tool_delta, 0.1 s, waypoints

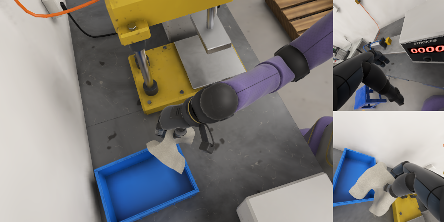R -51 630 255, -1 100 0, -97 -1 24, 0, tips 17 38 104, 26 48 106, 7 48 106. L 460 642 51, 3 100 7, 48 -8 88, 83, tips 17 11 104, 26 -92 107, 7 -92 107. Camera 868, -10 89 45, 99 11 0

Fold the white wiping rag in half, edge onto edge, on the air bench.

R467472546502499465501t506533478i500477484m500488494 L500500500500499500500
